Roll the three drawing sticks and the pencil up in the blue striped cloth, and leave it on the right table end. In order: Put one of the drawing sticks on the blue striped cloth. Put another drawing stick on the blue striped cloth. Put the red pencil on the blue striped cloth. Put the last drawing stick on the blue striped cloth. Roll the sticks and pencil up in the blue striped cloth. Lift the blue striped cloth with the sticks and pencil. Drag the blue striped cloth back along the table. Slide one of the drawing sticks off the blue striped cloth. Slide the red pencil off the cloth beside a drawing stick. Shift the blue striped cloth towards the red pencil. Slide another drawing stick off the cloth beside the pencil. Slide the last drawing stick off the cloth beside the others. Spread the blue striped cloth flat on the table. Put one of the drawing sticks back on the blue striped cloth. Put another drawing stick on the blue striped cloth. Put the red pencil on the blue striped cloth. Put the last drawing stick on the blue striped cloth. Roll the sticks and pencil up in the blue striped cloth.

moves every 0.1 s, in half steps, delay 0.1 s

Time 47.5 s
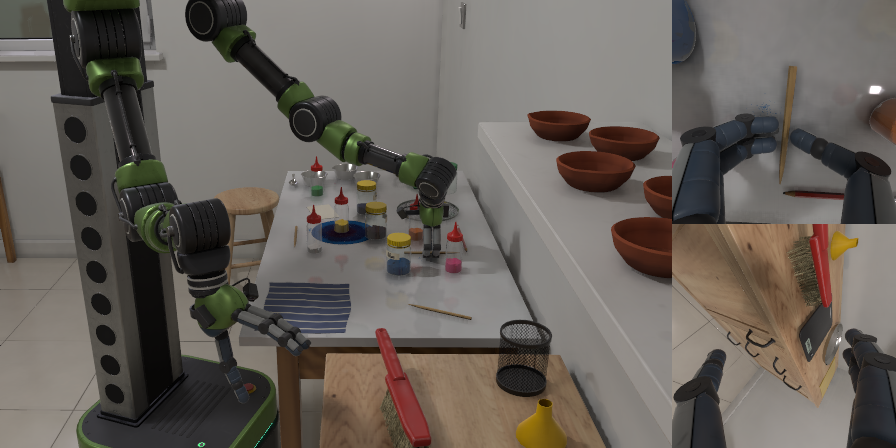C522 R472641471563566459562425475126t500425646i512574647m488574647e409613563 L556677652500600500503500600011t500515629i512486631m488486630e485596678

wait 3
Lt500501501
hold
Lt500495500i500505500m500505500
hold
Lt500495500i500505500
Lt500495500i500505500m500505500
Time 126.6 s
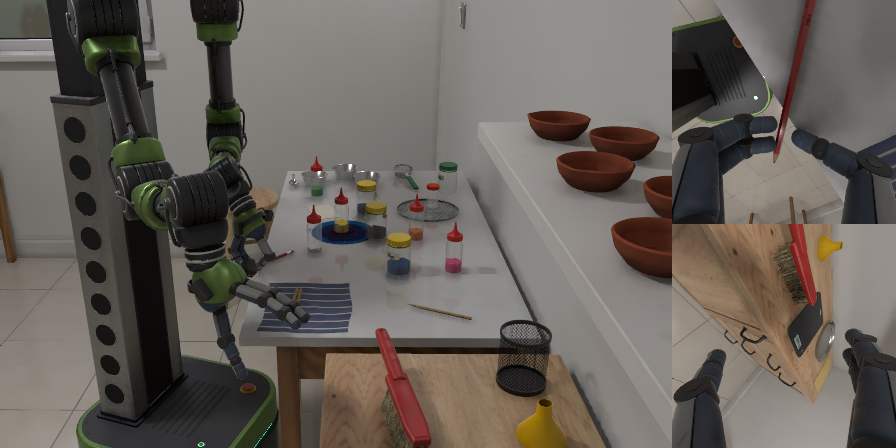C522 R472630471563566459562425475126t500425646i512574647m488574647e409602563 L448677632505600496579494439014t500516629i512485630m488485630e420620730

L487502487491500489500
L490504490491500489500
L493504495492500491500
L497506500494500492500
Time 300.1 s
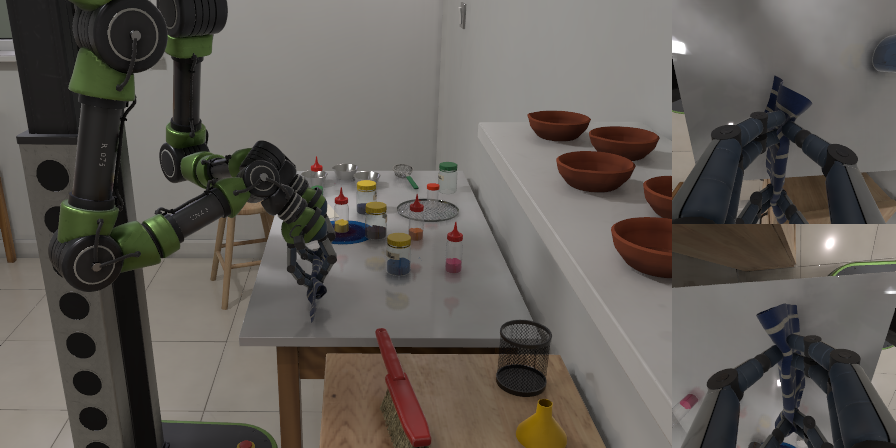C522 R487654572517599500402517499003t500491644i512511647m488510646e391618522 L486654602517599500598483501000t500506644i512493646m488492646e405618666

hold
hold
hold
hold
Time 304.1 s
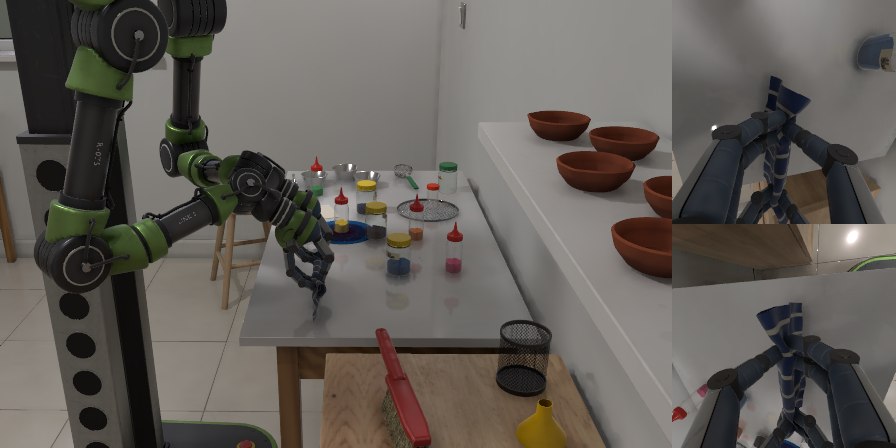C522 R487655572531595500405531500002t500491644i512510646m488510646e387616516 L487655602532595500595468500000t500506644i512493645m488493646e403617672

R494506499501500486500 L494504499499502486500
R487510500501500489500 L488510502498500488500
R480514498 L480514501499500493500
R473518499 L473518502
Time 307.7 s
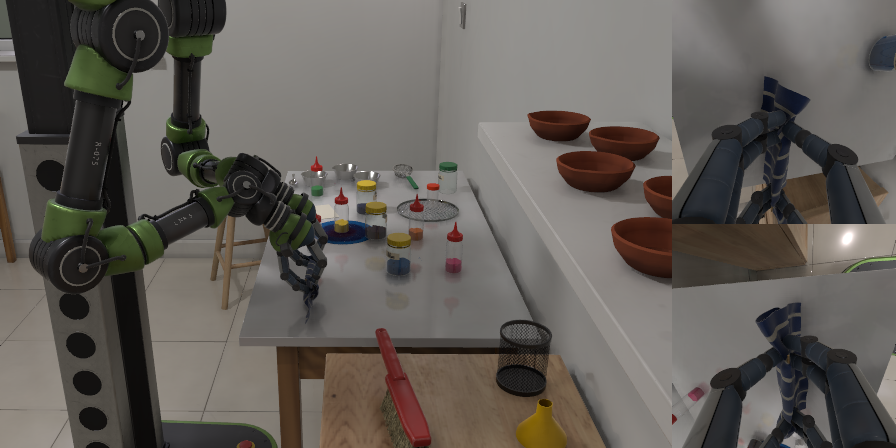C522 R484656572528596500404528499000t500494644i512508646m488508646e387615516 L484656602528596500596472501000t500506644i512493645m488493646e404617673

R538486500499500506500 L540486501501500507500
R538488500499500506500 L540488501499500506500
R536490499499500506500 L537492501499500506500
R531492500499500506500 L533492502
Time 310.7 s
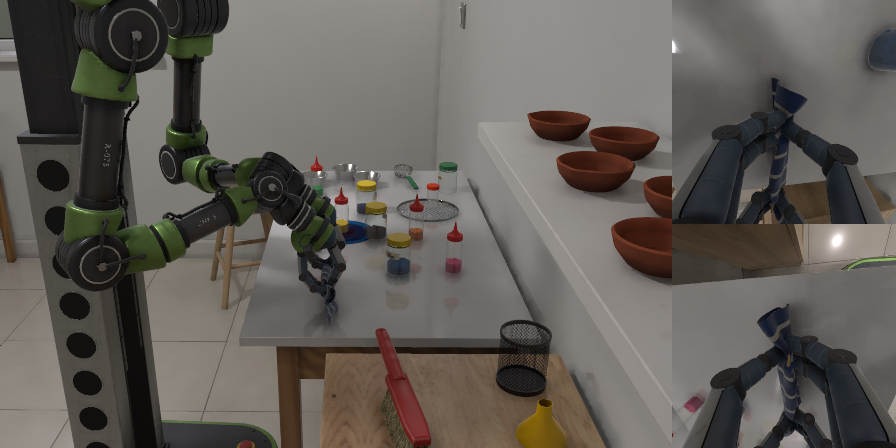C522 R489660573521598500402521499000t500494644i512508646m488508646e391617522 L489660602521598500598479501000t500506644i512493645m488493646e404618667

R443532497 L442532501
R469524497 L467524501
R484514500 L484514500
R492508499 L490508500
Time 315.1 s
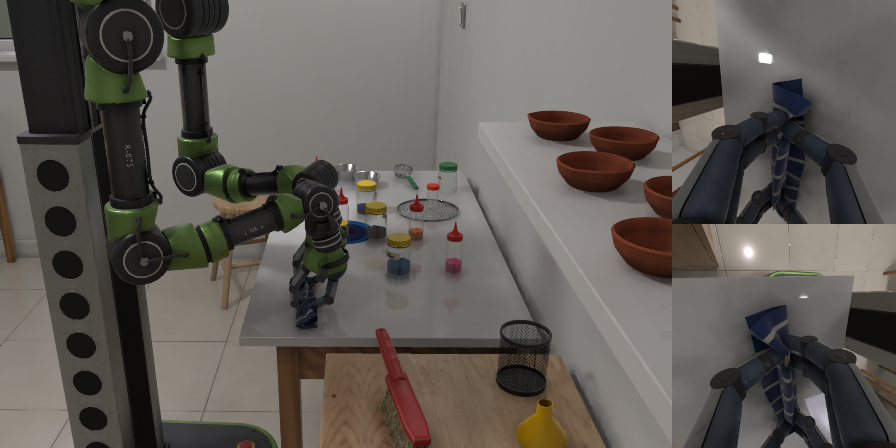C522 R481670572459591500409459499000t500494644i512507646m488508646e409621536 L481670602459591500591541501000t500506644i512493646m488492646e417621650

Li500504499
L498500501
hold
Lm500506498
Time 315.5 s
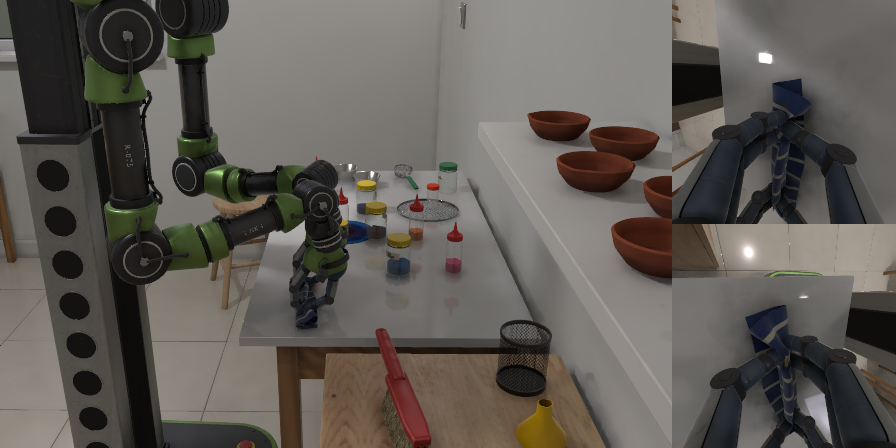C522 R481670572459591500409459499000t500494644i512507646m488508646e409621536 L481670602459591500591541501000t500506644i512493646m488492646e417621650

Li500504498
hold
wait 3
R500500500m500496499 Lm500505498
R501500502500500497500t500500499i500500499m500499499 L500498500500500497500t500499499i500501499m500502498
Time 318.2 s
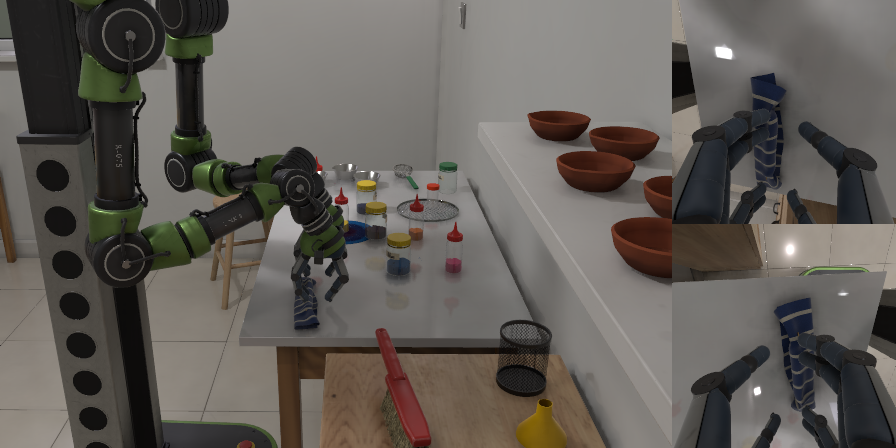C522 R488663572489599500401489499031t500476646i512523647m488523647e402621532 L487662602489599500599511501031t500525646i512477647m488476647e411621656

L500498500499500498500
hold
hold
R494498499
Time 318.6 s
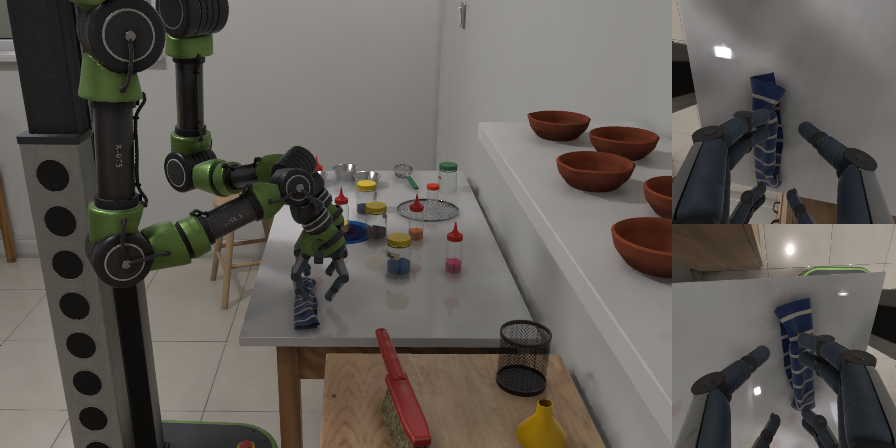C522 R488662572489599500401489499031t500476646i512523647m488523647e402621532 L488662602489599499599511501031t500525646i512477647m488476647e411621656

R487498497500500503500
R478498492499500506500
R471498487499498508500
R466498487499498508500
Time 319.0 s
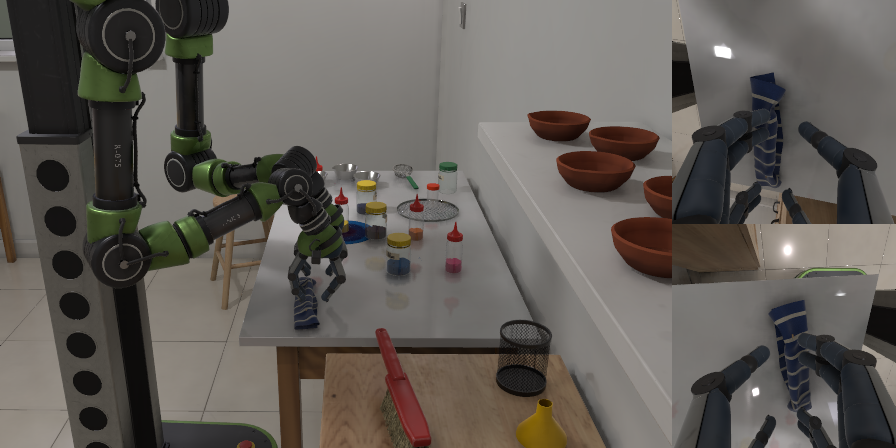C522 R485662572487599500401487499031t500476646i512523647m488523647e401620532 L488662602489599499599511501031t500525646i512477647m488476647e411620656

R463502486499500508500
R461508488501500507500
R467512488499500506500
R473518489
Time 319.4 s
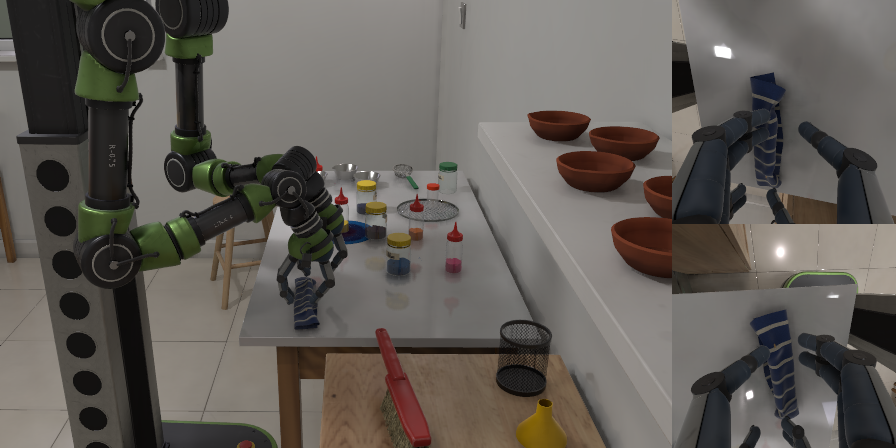C522 R479663569482598499402482499031t500476646i512523647m488523647e397620530 L488662602489599499599511501031t500525646i512477647m488476647e411620656

R478522492
R486522496
R490518498
hold
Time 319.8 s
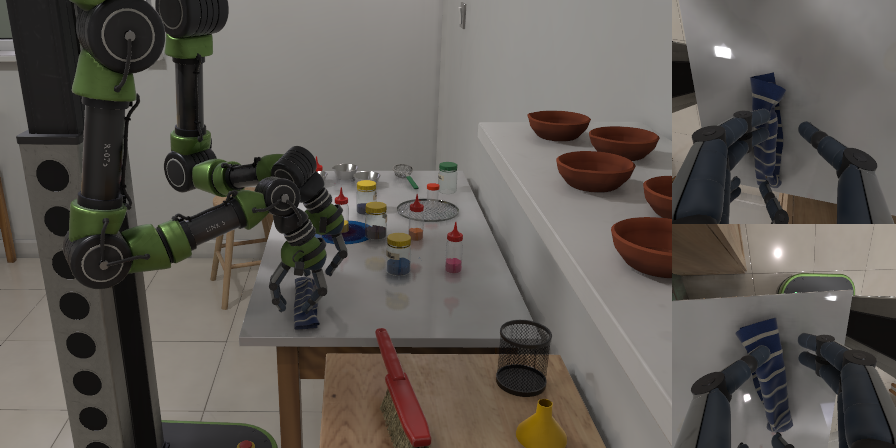C522 R476667568481598499402481499031t500476646i512523647m488523647e394619528 L488662602489599499599511501031t500525646i512477647m488476647e411620656

R497504500
hold
hold
R501502502
R503502503
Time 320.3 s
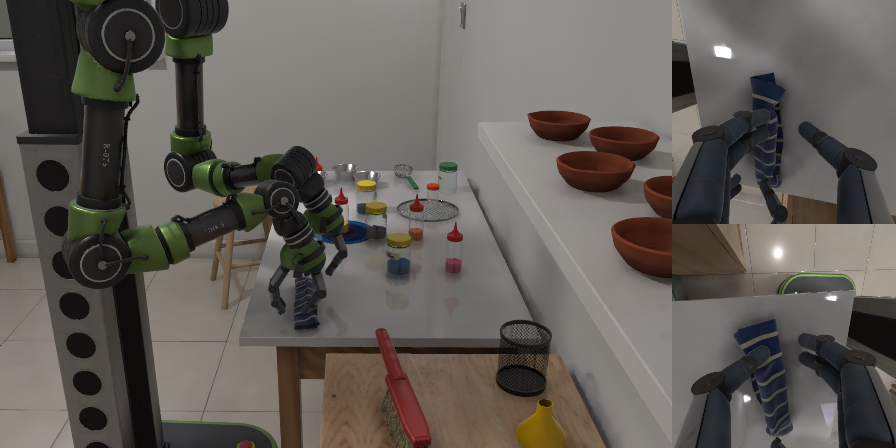C522 R475668568481598499402481499031t500476646i512523647m488523647e393619528 L488662602489599499599511501031t500525646i512477647m488476647e411620656

R502502506
R502502506
R501502507
R501500507
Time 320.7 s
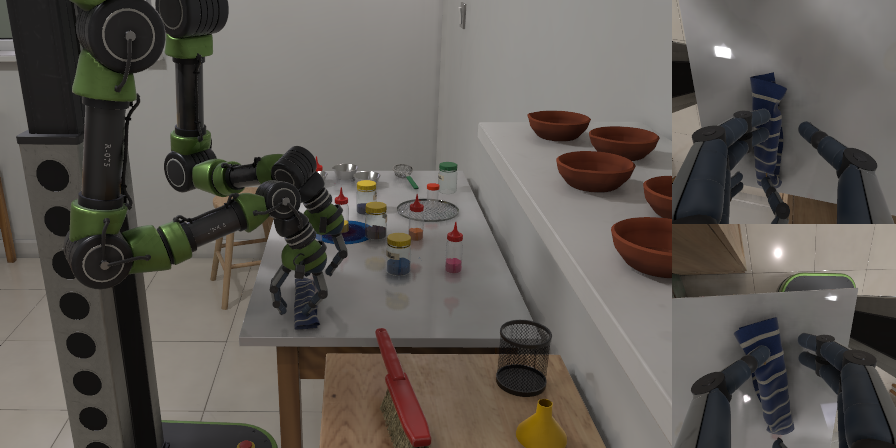C522 R476668569481598499402481499031t500476646i512523647m488523647e394619528 L488662602489599499599511501031t500525646i512477647m488476647e411620656

R499500508
R499500508
R498500507
R498500507
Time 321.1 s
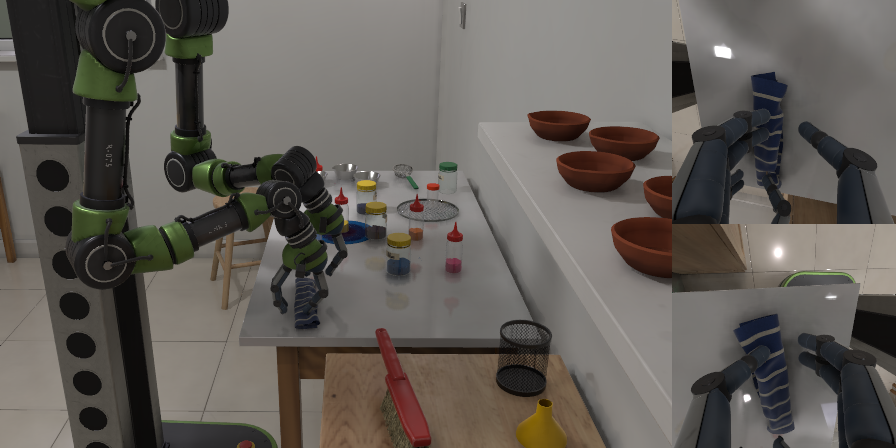C522 R476668570481598499402481499031t500476646i512523647m488523647e395619528 L488662602489599499599511501031t500525646i512477647m488476647e411620656

hold
hold
hold
hold
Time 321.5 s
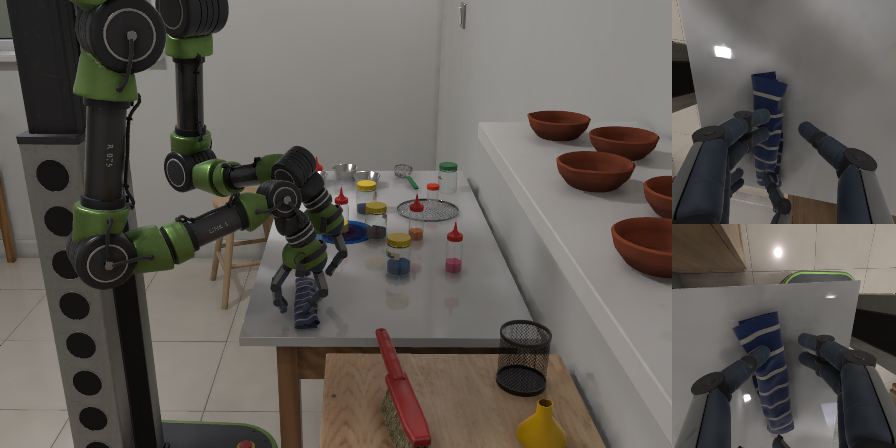C522 R476669571481598499402481499031t500476646i512523647m488523647e395619528 L488662602489599499599511501031t500525646i512477647m488476647e411620656

hold
hold
hold
hold
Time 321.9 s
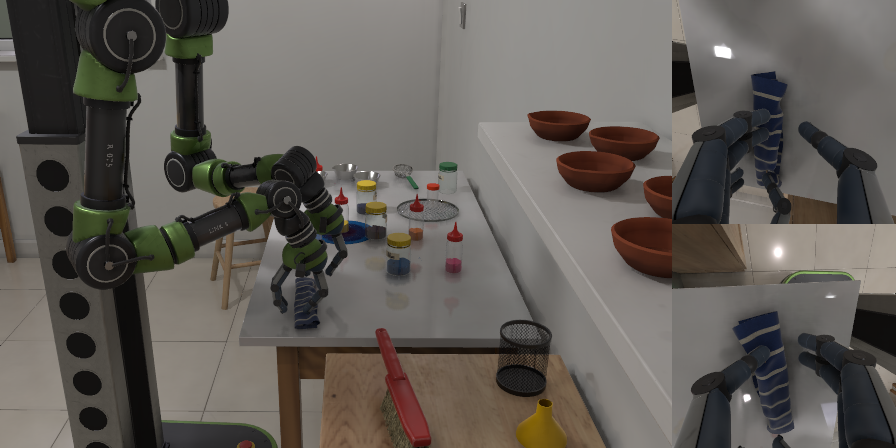C522 R476669571481598499402481499031t500476646i512523647m488523647e395619528 L488662602489599499599511501031t500525646i512477647m488476647e411620656

hold
hold
hold
hold
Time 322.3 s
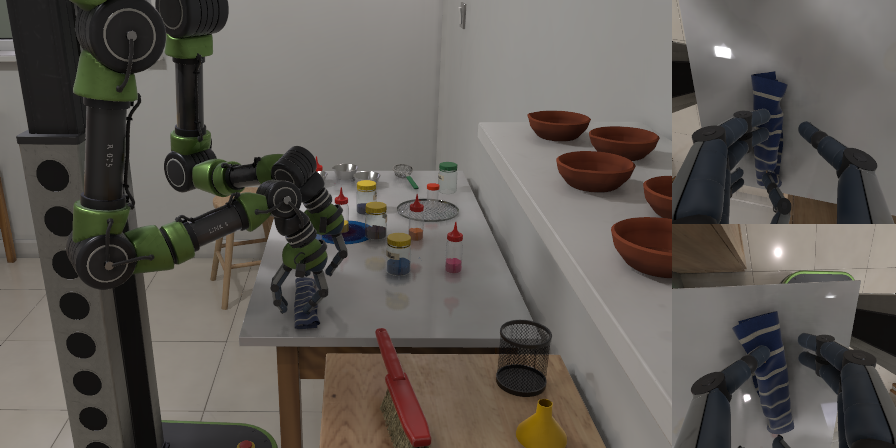C522 R476669571481598499402481499031t500476646i512523647m488523647e395619528 L488662602489599499599511501031t500525646i512477647m488476647e411620656

hold
hold
hold
hold
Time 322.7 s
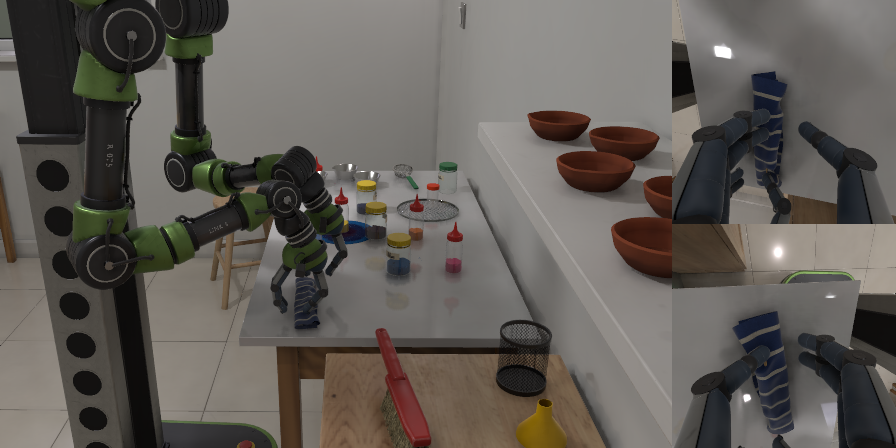C522 R476669571481598499402481499031t500476646i512523647m488523647e395619528 L488662602489599499599511501031t500525646i512477647m488476647e411620656

hold
hold
hold
hold
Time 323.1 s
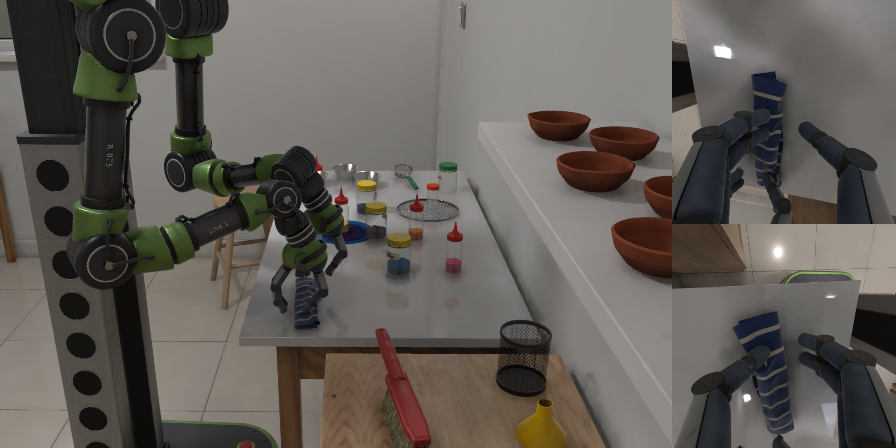C522 R476669571481598499402481499031t500476646i512523647m488523647e395619528 L488662602489599499599511501031t500525646i512477647m488476647e411620656

hold
hold
hold
hold
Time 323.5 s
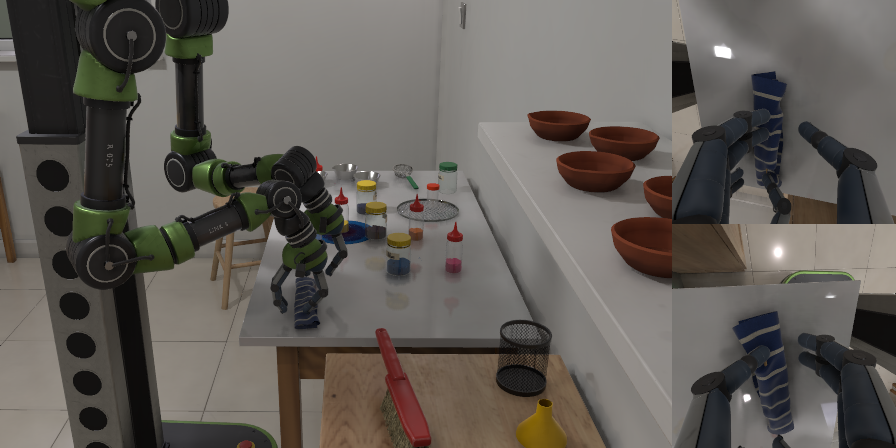C522 R476669571481598499402481499031t500476646i512523647m488523647e395619528 L488662602489599499599511501031t500525646i512477647m488476647e411620656

hold
hold
hold
hold
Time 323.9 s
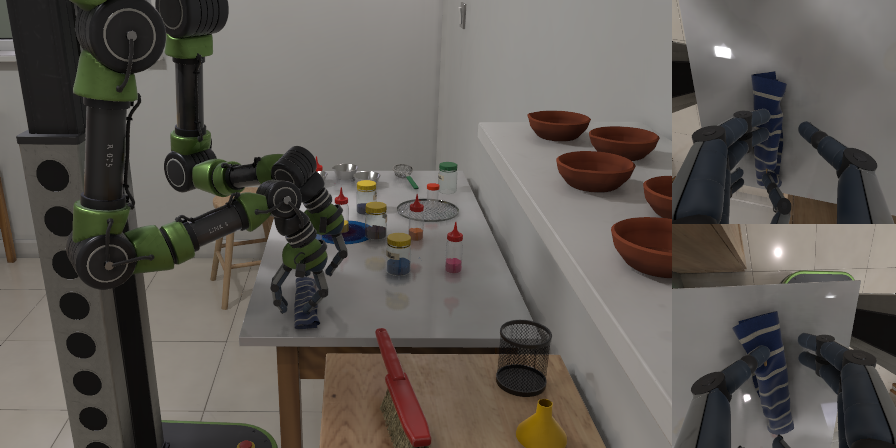C522 R476669571481598499402481499031t500476646i512523647m488523647e395619528 L488662602489599499599511501031t500525646i512477647m488476647e411620656

hold
hold
hold
hold
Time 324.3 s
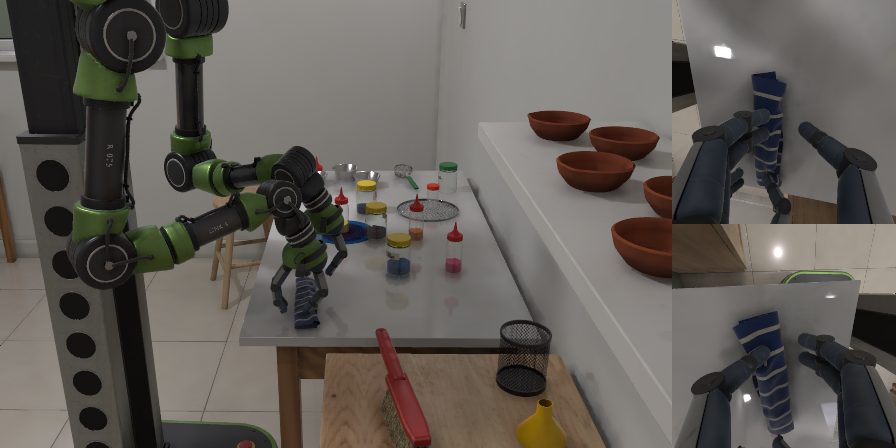C522 R476669571481598499402481499031t500476646i512523647m488523647e395619528 L488662602489599499599511501031t500525646i512477647m488476647e411620656

hold
R497498500
R497496500
R497494500
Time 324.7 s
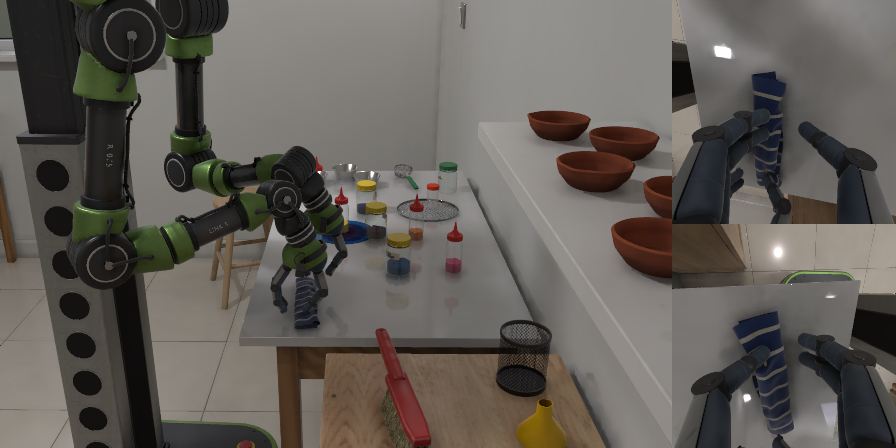C522 R476668571481598499402481499031t500476646i512523647m488523647e395619528 L488662602489599499599511501031t500525646i512477647m488476647e411620656

R497494503
R498496507
R499498508
R499500508
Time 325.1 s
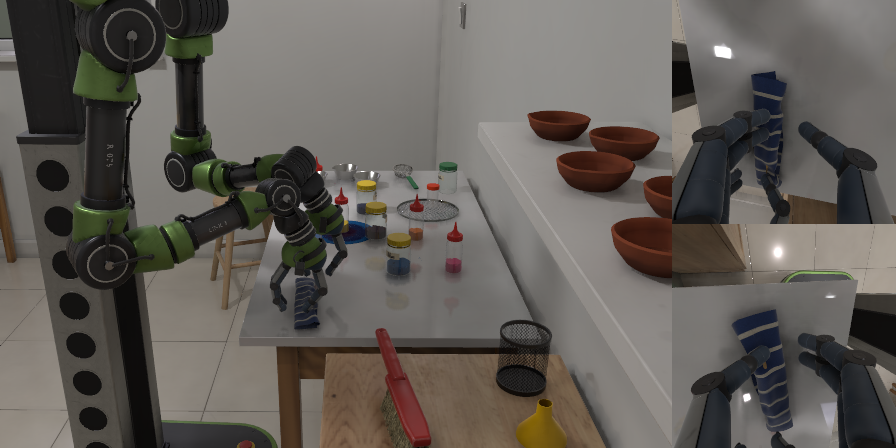C522 R476668571481598499402481499031t500476646i512523647m488523647e396619528 L488662602489599499599511501031t500525646i512477647m488476647e411620656

R498500510
R498500510
R498498510
R499498508
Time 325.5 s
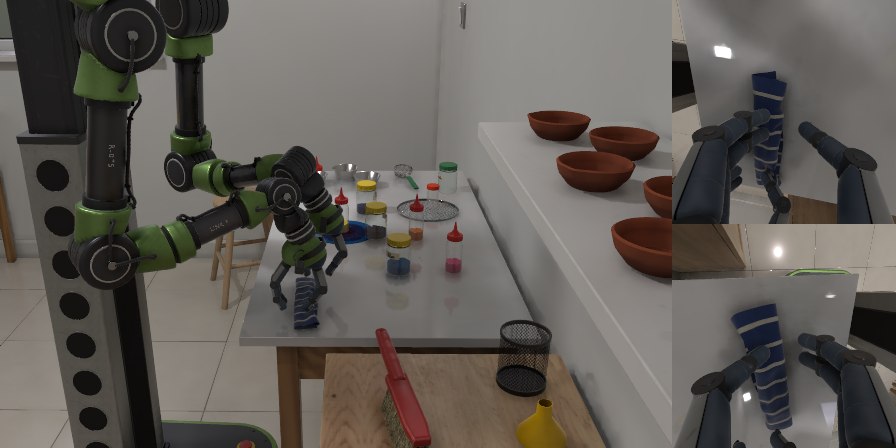C522 R476668573481598499402481499031t500476646i512523647m488523647e396619528 L488662602489599499599511501031t500525646i512477647m488476647e411620656

hold
hold
R498500501
hold
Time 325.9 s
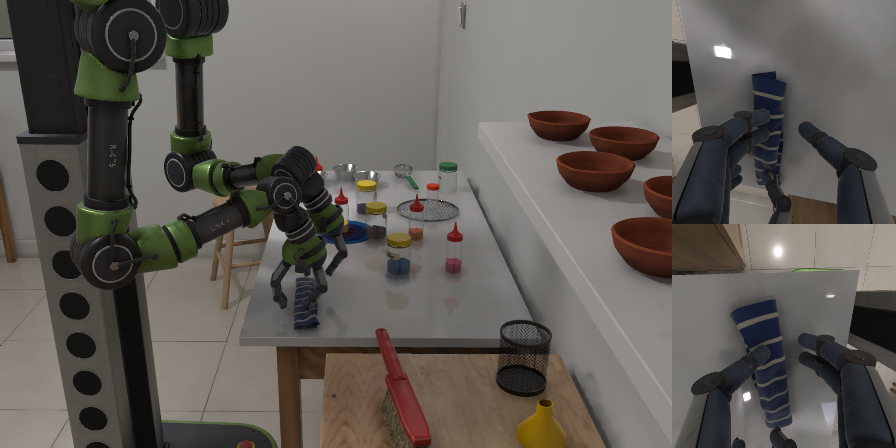C522 R476668574481598499402481499031t500476646i512523647m488523647e397620528 L488662602489599499599511501031t500525646i512477647m488476647e411620656

hold
hold
hold
hold
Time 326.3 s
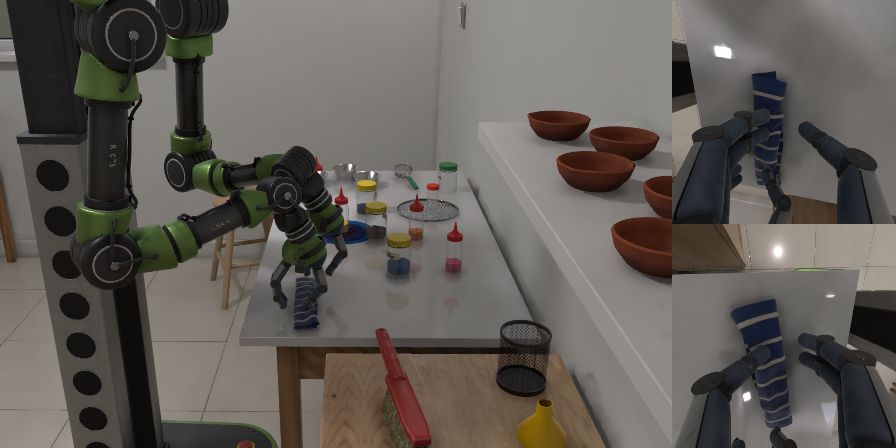C522 R476668574481598499402481499031t500476646i512523647m488523647e397620528 L488662602489599499599511501031t500525646i512477647m488476647e411620656

hold
hold
hold
hold
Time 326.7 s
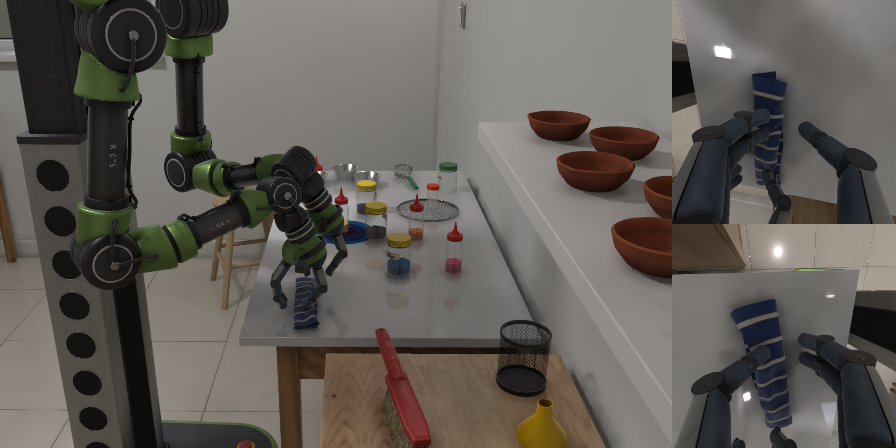C522 R476668574481598499402481499031t500476646i512523647m488523647e397620528 L488662602489599499599511501031t500525646i512477647m488476647e411620656

hold
hold
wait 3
R498496501
R500494500
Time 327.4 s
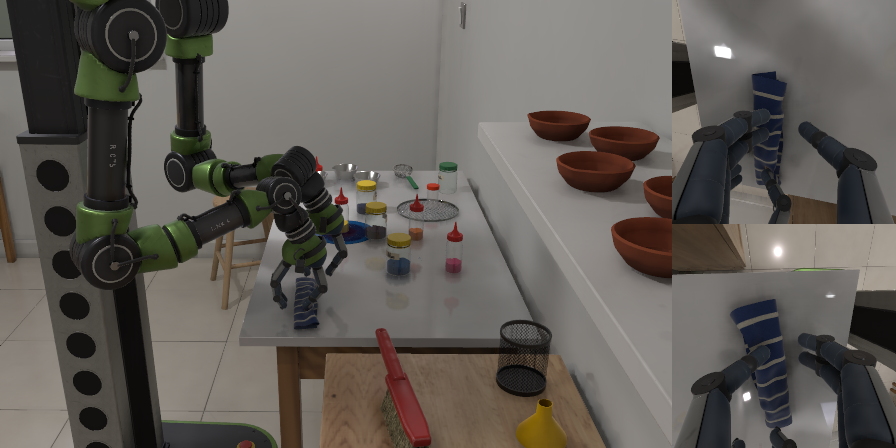C522 R476668574481598499402481499031t500476646i512523647m488523647e397620528 L488662602489599499599511501031t500525646i512477647m488476647e411620656

R499492498
R499490498
R497492497
R498494494
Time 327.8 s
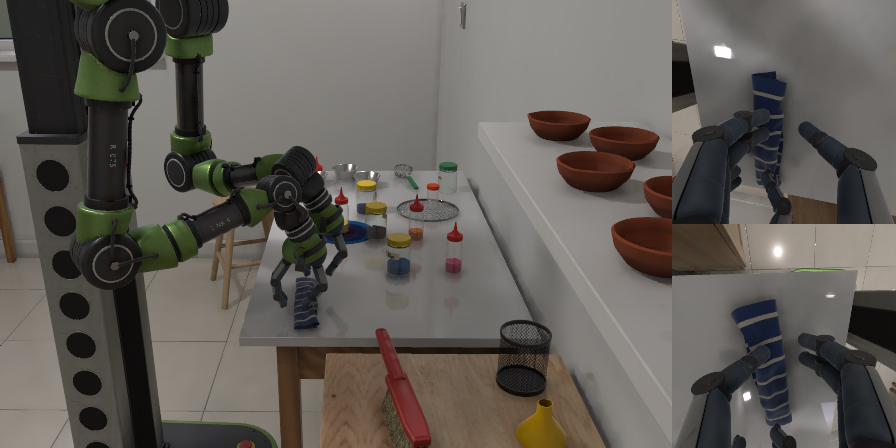C522 R476667574481598499402481499031t500476646i512523647m488523647e397620528 L488662602489599499599511501031t500525646i512477647m488476647e411620656

R500496490
R498498488
R498500488
R498500488
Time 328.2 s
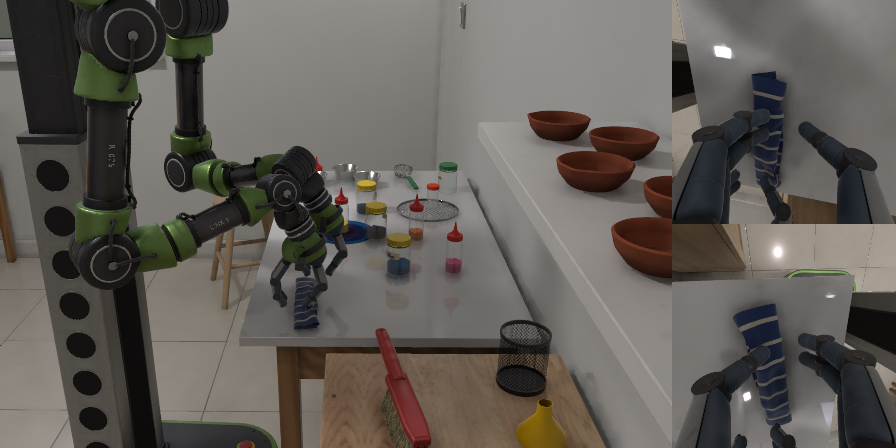C522 R476666572481598499402481499031t500476646i512523647m488523647e396620528 L488662602489599499599511501031t500525646i512477647m488476647e411620656

R498502491
R496504493
R496508495
R497508497
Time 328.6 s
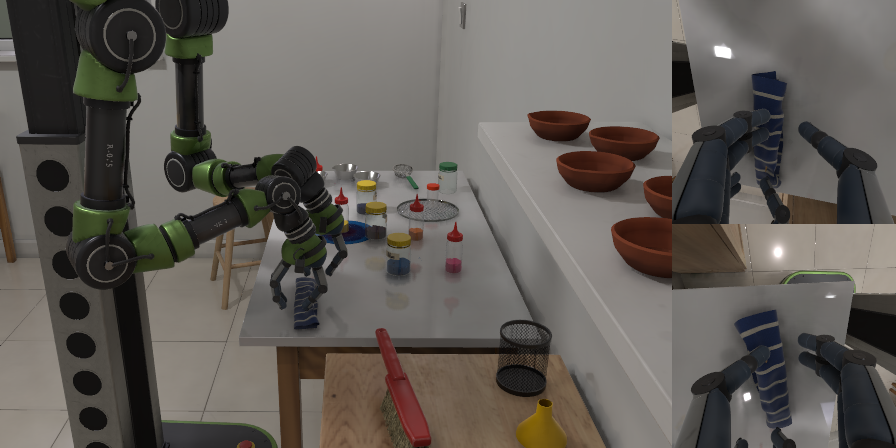C522 R476666570481598499402481499031t500476646i512523647m488523647e395619528 L488662602489599499599511501031t500525646i512477647m488476647e411620656

R499508498
R499506498
hold
hold
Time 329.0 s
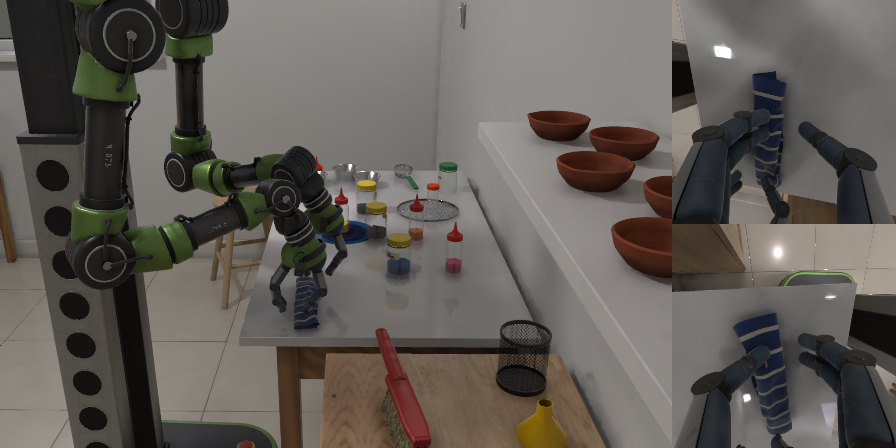C522 R476668570481598499402481499031t500476646i512523647m488523647e395619528 L488662602489599499599511501031t500525646i512477647m488476647e411620656

hold
hold
hold
hold
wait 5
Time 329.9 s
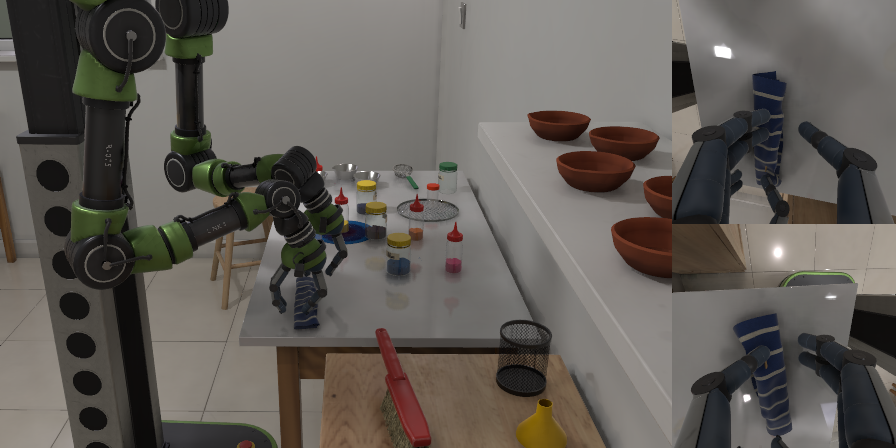C522 R476668570481598499402481499031t500476646i512523647m488523647e395619528 L488662602489599499599511501031t500525646i512477647m488476647e411620656

hold
hold
hold
hold
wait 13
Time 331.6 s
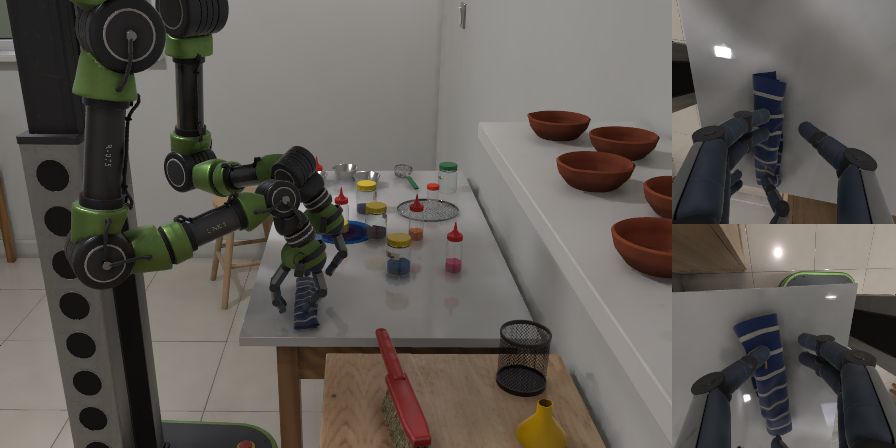C522 R476668570481598499402481499031t500476646i512523647m488523647e395619528 L488662602489599499599511501031t500525646i512477647m488476647e411620656

hold
hold
hold
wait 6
R498502501
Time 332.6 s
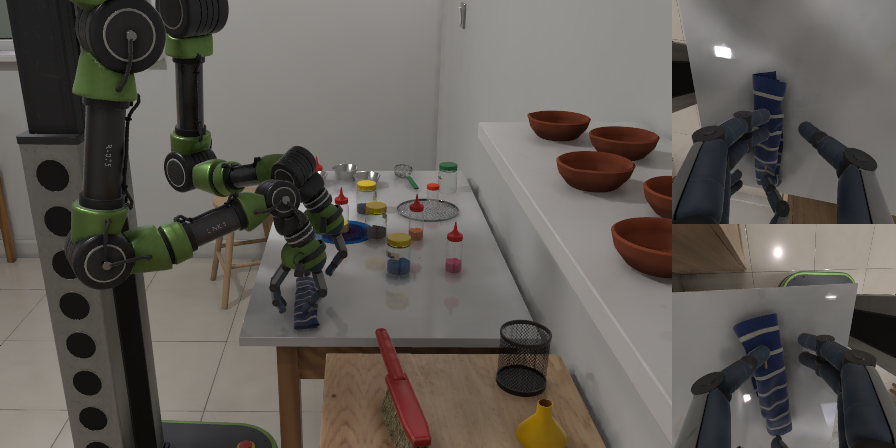C522 R476668570481598499402481499031t500476646i512523647m488523647e395619528 L488662602489599499599511501031t500525646i512477647m488476647e411620656

R498504501
R498506501
R500506503
R500506503
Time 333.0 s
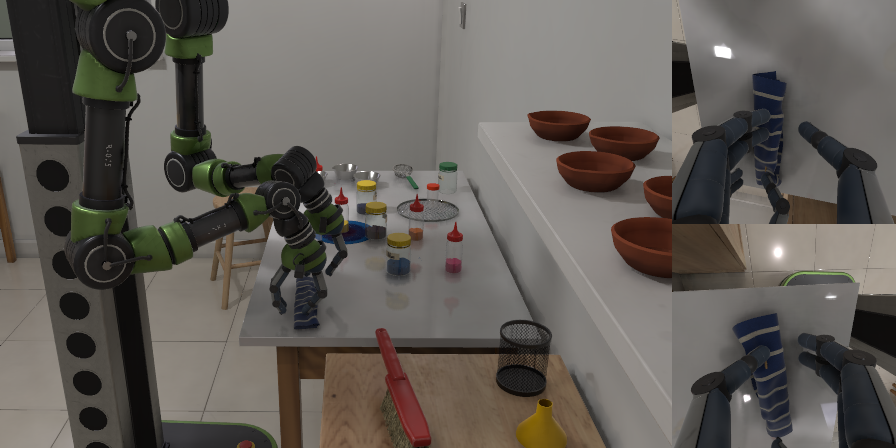C522 R476669570481598499402481499031t500476646i512523647m488523647e395619528 L488662602489599499599511501031t500525646i512477647m488476647e411620656

R499504506
R499502506
R499502508
R499500508
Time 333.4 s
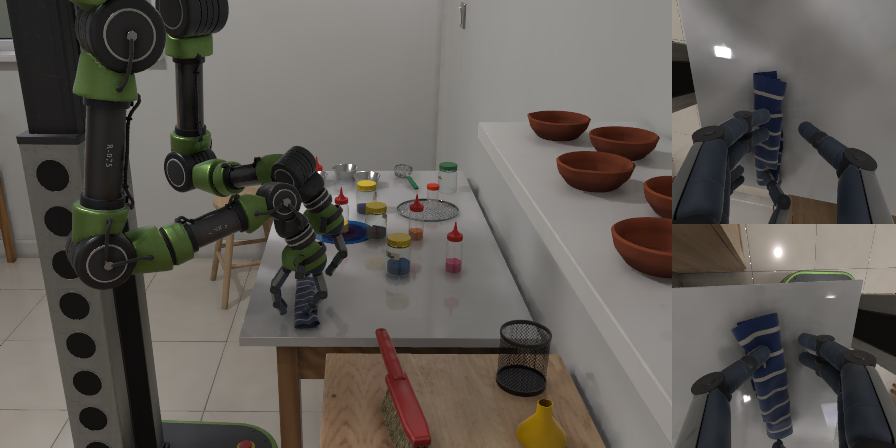C522 R476670571481598499402481499031t500476646i512523647m488523647e395619528 L488662602489599499599511501031t500525646i512477647m488476647e411620656

R498500510
R498500510
R498500510t500499500
R499500508
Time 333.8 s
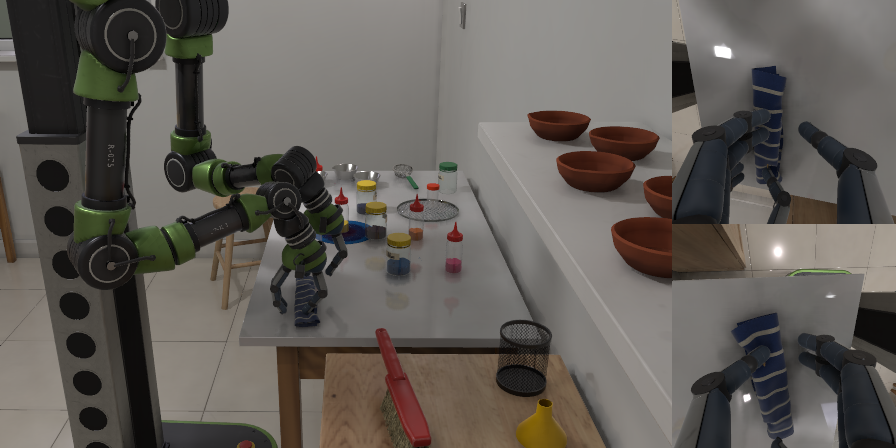C522 R476670572481598499402481499031t500476646i512523647m488523647e396619528 L488662602489599499599511501031t500525646i512477647m488476647e411620656

R499500506
R498500504
hold
hold
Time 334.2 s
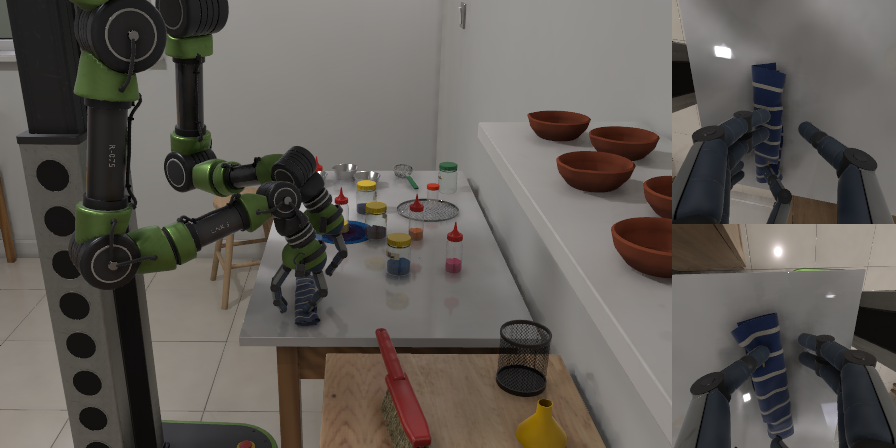C522 R476670573481598499402481499032t500475646i512523647m488523647e397620528 L488662602489599499599511501031t500525646i512477647m488476647e411620656

hold
hold
hold
hold
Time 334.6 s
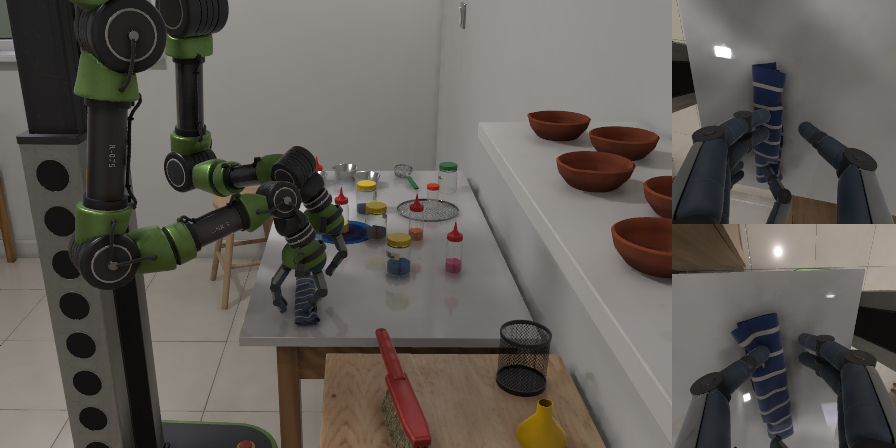C522 R476670574481598499402481499032t500475646i512523647m488523647e397620528 L488662602489599499599511501031t500525646i512477647m488476647e411620656

hold
hold
hold
hold
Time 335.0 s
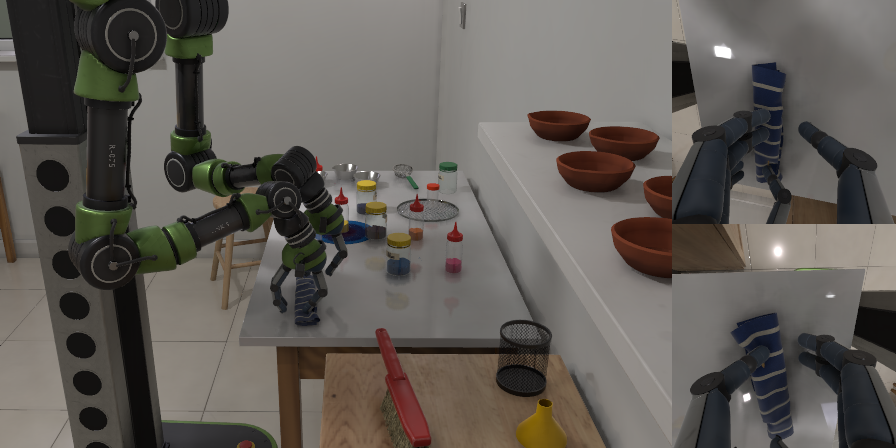C522 R476670573481598499402481499032t500475646i512523647m488523647e397620528 L488662602489599499599511501031t500525646i512477647m488476647e411620656

hold
hold
L494500502
Rt500501500 L491500505
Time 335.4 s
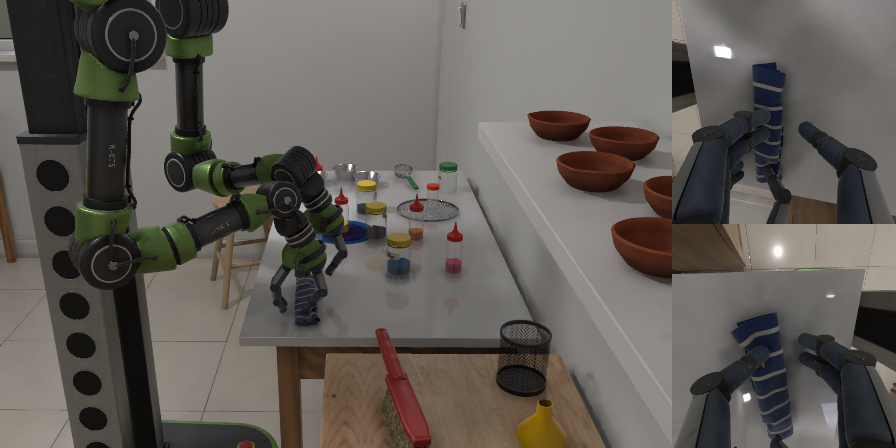C522 R476670573481598499402481499032t500475646i512523647m488523647e397620528 L488662602489599499599511501031t500525646i512477647m488476647e411620656

L486500509501500502500
R500498500 L485500513
L478502518500502503500
L474502522500502503500
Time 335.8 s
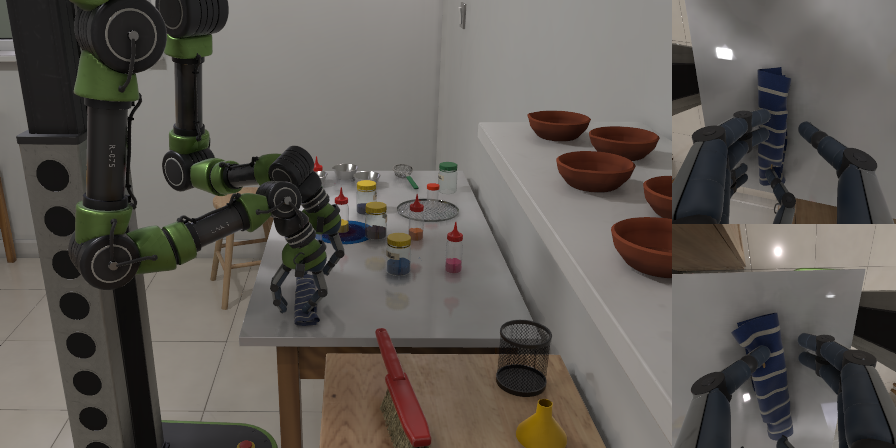C522 R476670573481598499402481499031t500476646i512523647m488523647e397620528 L485662604489599500599511501031t500525646i512477647m488476647e409620657

R497498500t500499500 L472502526501500504500
L470502527501500504500
L469500528501500504500
L467502527
